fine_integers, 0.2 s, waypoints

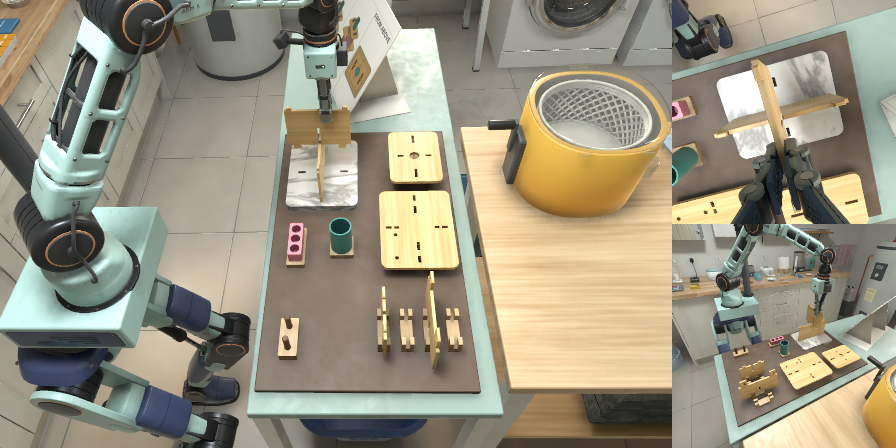R 433 393 216, 0 0 -100, 0 100 0, 5. Base. Camera 515 -478 953, -6 61 -79, 100 3 -5
43256,39273,21637,33,-31399,-20,489,0,0,0

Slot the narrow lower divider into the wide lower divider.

43256,39273,20537,34,-31395,-21,0,-5,10,2
